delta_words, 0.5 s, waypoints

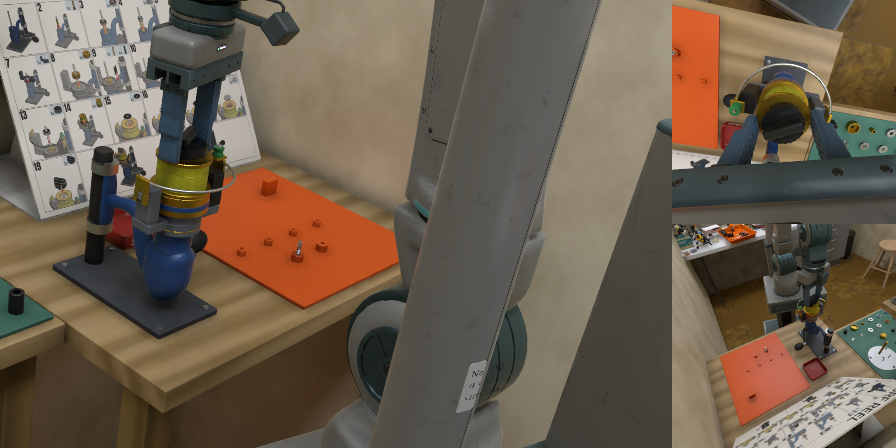R -88 358 908, 0 100 0, -37 0 -93, 54. Camera 564, 8 42 90, 98 -19 0

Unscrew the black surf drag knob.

R down 1 cw 1 close 37
